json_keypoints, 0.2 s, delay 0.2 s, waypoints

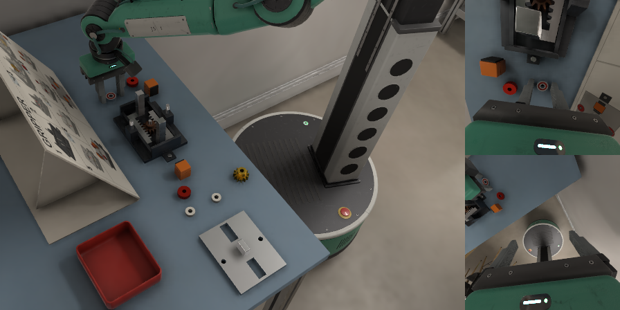R 494 -81 217, 0 0 -100, 0 -100 0, 110. L 662 107 16, 0 1 -100, 93 36 0, 36. Base. Camera 692 951 889, -24 -57 -79, -96 24 12
{"right": {"points": [494.6, -80.7, 336.9, 494.5, -15.8, 216.9, 494.4, -145.8, 216.9]}, "left": {"points": [662.8, 105.6, 136.1, 688.4, 116.8, 16.1, 636.4, 96.5, 16.1]}, "base": [0.0, 0.0, 0.000]}

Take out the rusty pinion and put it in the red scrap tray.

{"right": {"points": [494.6, -80.3, 337.0, 494.7, -15.4, 217.0, 494.6, -145.4, 217.0]}, "left": {"points": [645.8, 120.7, 196.1, 670.0, 130.9, 76.0, 620.8, 111.7, 76.1]}, "base": [0.0, 0.3, -0.001]}
